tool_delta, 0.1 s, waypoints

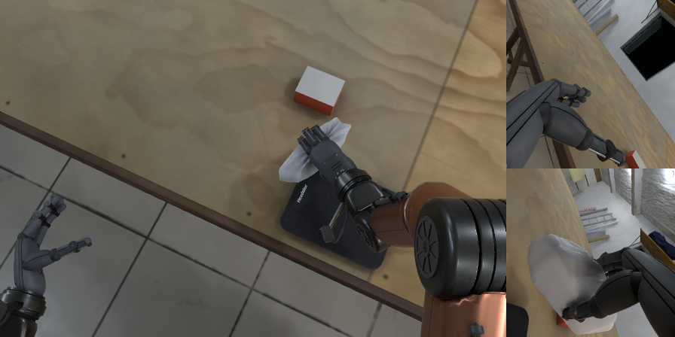R 114 850 333, -8 83 55, -60 -48 64, 54, tips 13 3 106, 18 71 106, 4 69 105, -11 68 102. L -278 712 166, 74 1 67, 65 -27 -71, 81, tips 13 10 103, 18 -89 104, 3 -89 105, -11 -90 102. Camera 978, 0 94 33, 100 0 0

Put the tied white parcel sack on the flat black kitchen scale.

R508452478498501498486t503541492i499474495m500488497r500498500 L500500500
